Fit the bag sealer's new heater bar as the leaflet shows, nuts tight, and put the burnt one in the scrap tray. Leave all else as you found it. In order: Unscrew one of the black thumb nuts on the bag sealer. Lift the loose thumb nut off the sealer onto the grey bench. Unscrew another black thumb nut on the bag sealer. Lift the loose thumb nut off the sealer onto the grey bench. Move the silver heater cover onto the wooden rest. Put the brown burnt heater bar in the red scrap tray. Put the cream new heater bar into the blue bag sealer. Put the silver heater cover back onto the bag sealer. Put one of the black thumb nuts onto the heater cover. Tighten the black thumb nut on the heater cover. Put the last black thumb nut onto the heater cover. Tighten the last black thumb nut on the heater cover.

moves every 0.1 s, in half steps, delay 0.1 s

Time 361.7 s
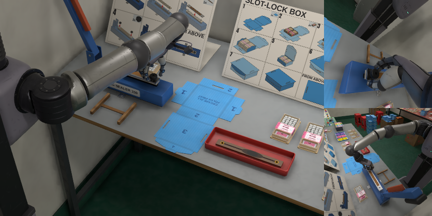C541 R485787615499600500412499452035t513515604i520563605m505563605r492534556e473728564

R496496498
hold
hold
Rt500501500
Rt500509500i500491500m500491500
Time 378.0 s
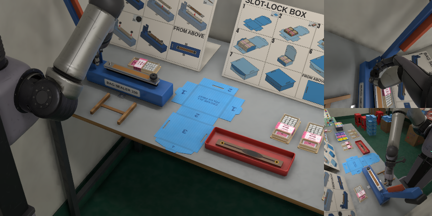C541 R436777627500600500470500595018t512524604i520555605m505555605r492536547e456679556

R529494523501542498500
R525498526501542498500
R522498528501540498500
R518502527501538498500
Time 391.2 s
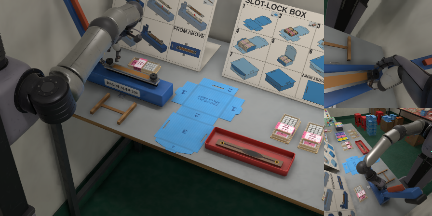C541 R445786637500600500404500472034t512516604i520563605m505563605r492534555e451718578

R498498499498484499500
R498498499
hold
hold
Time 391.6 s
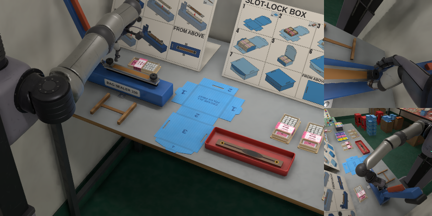C541 R445786637500600500408500462034t512516604i520563605m505563605r492534555e448726580

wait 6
Rt500502500i499499500m500498500
Rt500510500i499490500m500490500
Rt500504500i500499500m500499500
Rt500501500i500499500m500499500
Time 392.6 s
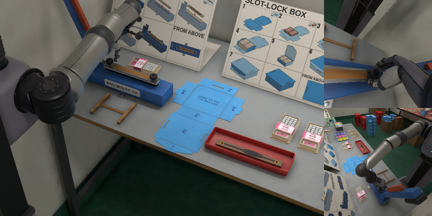C541 R445786637500600500408500462025t512521605i520558605m505558605r492534555e447727580

Rt500502500i500495500m500495500
Rt501500500i500495500m500495500
Ri500495500m500495500
Rt500505499m500497499
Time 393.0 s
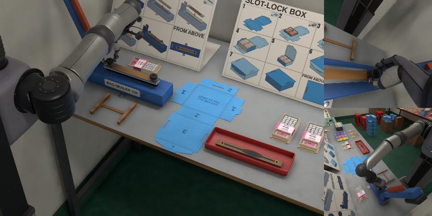C541 R445786637500600500408500462021t513522604i520555606m505555606r492534555e447727580

Rt501514496i499494498m500494497r500500498
Rt502521493i498490496m499490495
Rt502522492i498489496m499489495r500500497
Rt502521493i498488496
Rr500500498
R498498499500514500500r500500498
R498498499500534500500r500500498
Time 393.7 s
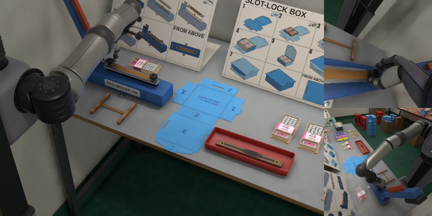C541 R445787637500600500407500462018t512524604i520554605m504554605r492534552e447727580

R498498499500554500500
R498498499502566501500r500500498
R498498499502576501500
R498498499500582500500
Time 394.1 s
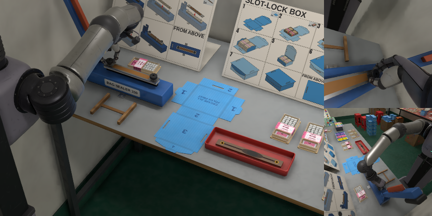C541 R445787637500600500400500491018t512524604i520554605m504554605r492534550e453716577

R498498499500588500500r500501499e521420466
R498500499500592500500
R498500499501596498500
R498500499501598498500r499501499
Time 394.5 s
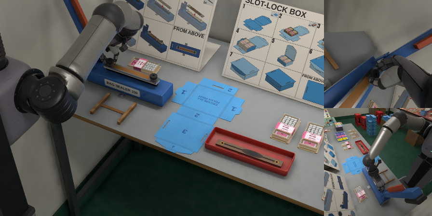C541 R445787637500600500411500546018t512524604i520554605m504554605r492535548e458700570

R498500499500600500500
R498500499500602500500
R497500501500602500500
R499500502501602498500
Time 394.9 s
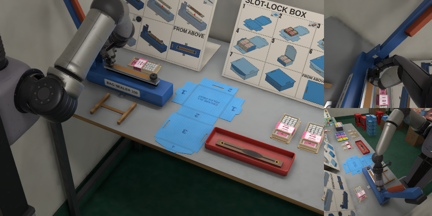C541 R445787637500600500445500584018t512524604i520554605m504554605r491535547e458693566

R497500501501600498500
R498500499501598498500e472480502
R498500499500594500500e463486511
R498500499500592500500
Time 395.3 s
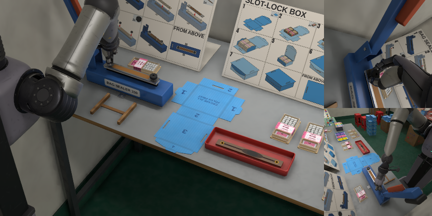C541 R445787637500600500500500600018t512524604i520554605m504554605r491535547e455688565

R500500500500586500500e446494520
R498500499498582499500
R498500499498574499500
R498500499498566499500
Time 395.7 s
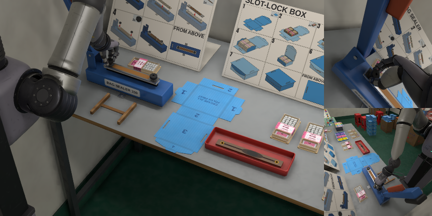C541 R445787637500600500547500588018t512524604i520554605m504554605r491535547e446686568

R498502499501548498500
R498502499501528498500
hold
hold
